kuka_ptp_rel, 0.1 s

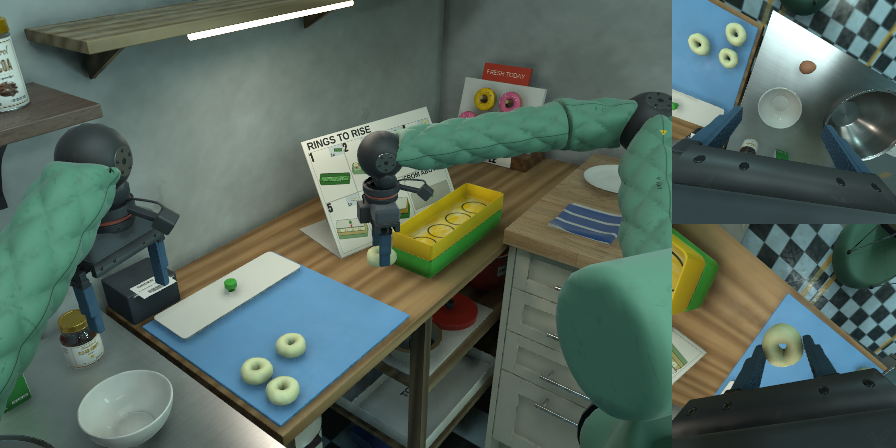R joints -11 110 20 122 111 -85 -1, 572 -476 155, 0 1 -100, -62 79 1, 52. L joints 98 23 -67 94 99 -115 75, 739 -9 296, 0 0 -100, 0 100 0, 110. Torso joints 517. Base. Camera 159 413 759, 44 -76 -48, -88 -48 -4

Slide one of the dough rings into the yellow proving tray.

R: PTP_REL {A1 2.60, A2 -2.46, A3 -1.65, A4 -1.17, A5 -1.43, A6 -2.53, A7 -1.86}
R: GRIP(51.7)
